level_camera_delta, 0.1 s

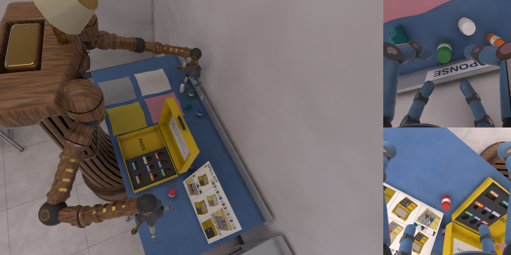R -68 1253 190, 0 100 0, -24 0 97, 195, tips 0 -110 179, 109 0 179, 0 109 179, -109 0 179. L 153 1385 1210, -1 100 0, -78 -1 62, 78, tips 0 51 179, 47 0 179, 0 -47 179, -47 0 179. Base. Camera 2392, 10 86 49, 99 -11 0

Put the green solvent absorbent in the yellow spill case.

R500500500500500500500i500500500 L508520496501484499487t500491500i495500500m500505500r505500500
